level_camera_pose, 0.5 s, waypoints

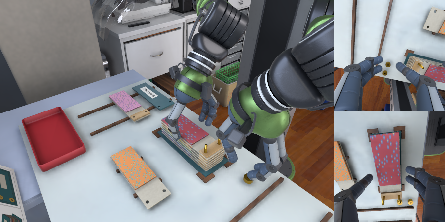R 48 364 424, 0 100 0, 80 0 60, 71, tips 0 -45 146, 12 43 147, -12 44 146. L 130 329 280, 0 100 0, -72 0 69, 28, tips 0 23 145, 12 -22 146, -12 -22 146. Base. Camera 446, -2 60 80, 100 3 0
R512591356500600500580500560071t500500500i500500500m500500500 L532582320500600500428500569028t500500500i500500500m500500500 B500500500

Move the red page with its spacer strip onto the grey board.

R512594356500600500580500560072 Li500501500
